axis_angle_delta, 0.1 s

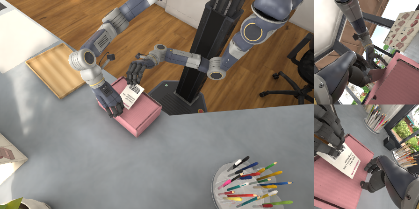R 572 -57 842, 0 0 -100, -3 100 0, 36, tips 14 21 124, 21 72 125, 4 71 125, -13 73 122, -28 74 109. L 450 -71 880, 83 39 -40, -51 25 -82, 23, tips 14 -25 124, 21 -64 125, 4 -63 125, -12 -64 122, -27 -66 109. Base. Camera 808 282 1554, -45 -26 -86, -65 75 11

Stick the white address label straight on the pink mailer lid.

right position: 0.0 -0.1 -0.2; rotation: -0.85 0.12 -0.51 0.1; gripper: 2.4; thumb: 0.2 1.1 -0.2; index: 0.0 -0.5 0.0; middle: 0.0 -0.2 0.0; ring: 0.0 0.1 0.0; little: 0.0 0.0 0.0
left position: 0.0 0.0 0.0; gripper: 2.2; thumb: 0.1 -0.1 0.0; index: 0.0 0.0 0.0; middle: 0.0 0.0 0.0; ring: 0.0 0.0 0.0; little: 0.0 0.0 0.0
base: 0.0 0.0 0.0
